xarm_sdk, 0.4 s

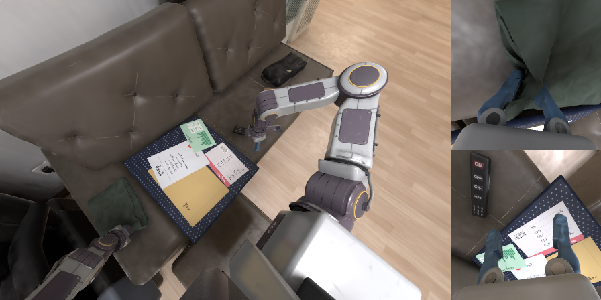R 298 -336 185, 0 0 -100, -86 50 0, 72. L 428 280 121, 24 -4 -97, 96 -16 24, 8. Base. Camera 198 -41 794, 25 -27 -93, -74 -68 0
right.set_servo_cartesian([297.7, -336.0, 184.6, 179.9, -0.2, -120.2])
right.set_gripper_position(849)
left.set_servo_cartesian([427.5, 279.7, 121.0, 165.8, 0.0, 80.2])
left.set_gripper_position(91)
base.move(0.0, 0.0, 0.0)

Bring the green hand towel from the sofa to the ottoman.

right.set_servo_cartesian([296.8, -336.1, 184.5, 179.8, -0.3, -120.2])
left.set_servo_cartesian([429.0, 279.6, 136.0, 166.0, 0.1, 80.3])
left.set_gripper_position(48)
base.move(-0.1, 0.0, 0.0)
